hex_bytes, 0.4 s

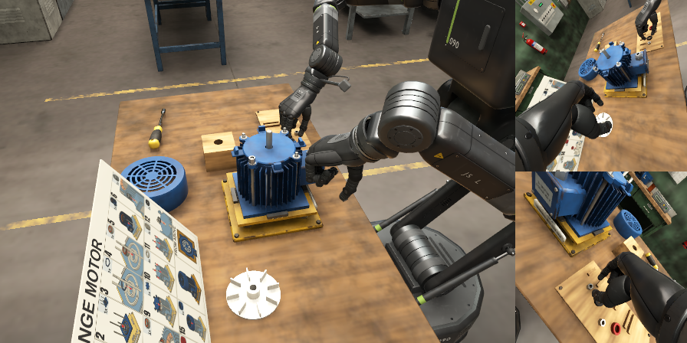R 102 639 938, 0 100 0, -83 0 -56, 12, tips 15 28 125, 15 65 126, 6 44 74, -10 40 66, -21 40 59. L 125 459 509, 0 100 0, 72 0 -69, 22, tips 15 -21 124, 15 -72 125, 6 -44 74, -10 -40 66, -21 -39 59. Base. Camera 702, -1 64 77, 100 1 0

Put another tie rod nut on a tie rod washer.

7FE80C82E80180080EDFE800800800800800800800800800800800800800800800800800800800800800C57800800800800800800800800800800800800800800800800800800
